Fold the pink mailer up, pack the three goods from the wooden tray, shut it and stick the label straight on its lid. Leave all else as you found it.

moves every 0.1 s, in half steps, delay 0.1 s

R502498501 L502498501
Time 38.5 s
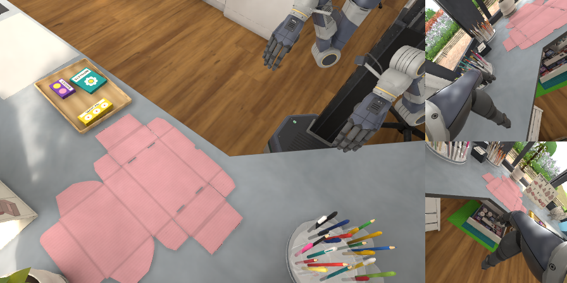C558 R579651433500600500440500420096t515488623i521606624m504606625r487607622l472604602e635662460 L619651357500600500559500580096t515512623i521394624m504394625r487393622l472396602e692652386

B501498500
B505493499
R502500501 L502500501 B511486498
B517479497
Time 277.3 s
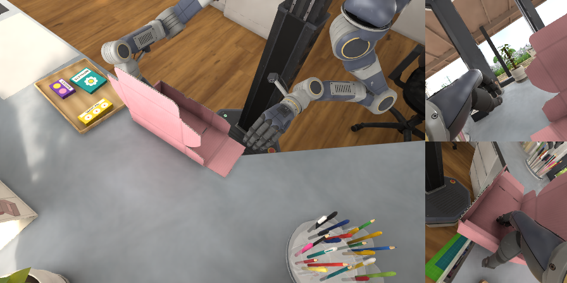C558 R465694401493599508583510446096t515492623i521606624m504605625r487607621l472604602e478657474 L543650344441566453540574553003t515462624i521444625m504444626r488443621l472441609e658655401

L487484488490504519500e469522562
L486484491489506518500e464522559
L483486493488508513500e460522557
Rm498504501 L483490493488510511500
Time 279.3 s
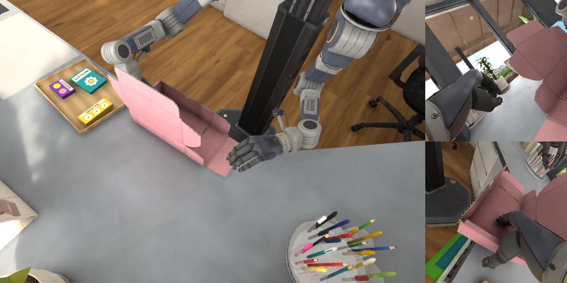C558 R465694402493599508583510446096t515492623i521606624m504606625r487607621l472604602e478657474 L535666334432568472564573524003t515462624i521444625m504444626r488443621l472441609e611672420

L513524491506502489500e486504491
L510516494505502493500
L507510496503502495500
L503504497
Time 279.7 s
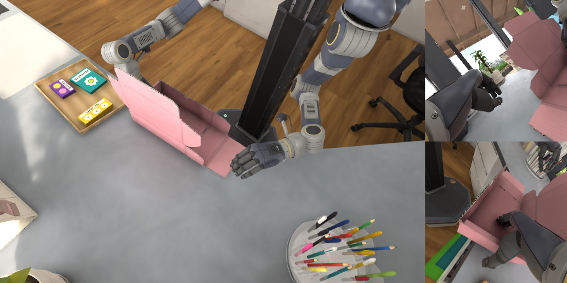C558 R465694402493599508583510446096t515492623i521606624m504606625r487607621l472604602e478657474 L538671333437574476569568526003t515462624i521444625m504444626r488443621l472441609e609673418

hold
Rm498506502
hold
Rt501500500
hold
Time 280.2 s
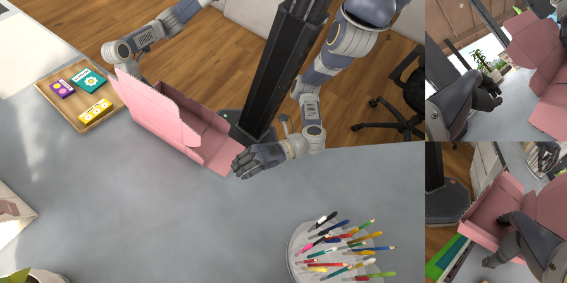C558 R465694402493599508583510446096t516492623i521606624m504606626r487607621l472604602e478657474 L538671333437574477570567526003t515462624i521444625m504444626r488443621l472441609e609673418

Rt500497500
Rt499496500 L500504497
Rm498507500
hold
Rm498506499
hold
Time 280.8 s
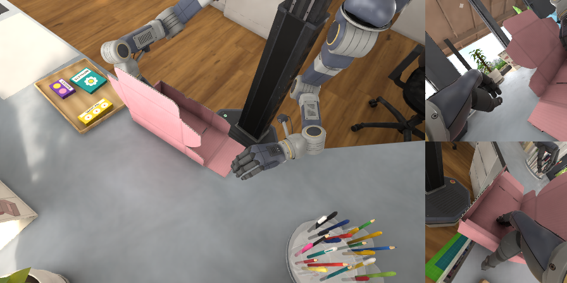C558 R465694402493599508583510446096t515487623i521606624m504607625r487607621l472604602e478657474 L538671332437574477570567526003t515462624i521444625m504444626r488443621l472441609e609673418

L497502500500502500500
L486510499503516500500
L472518498506530500500
Rt500502501 L466524495506536500500
L465524496504538502500
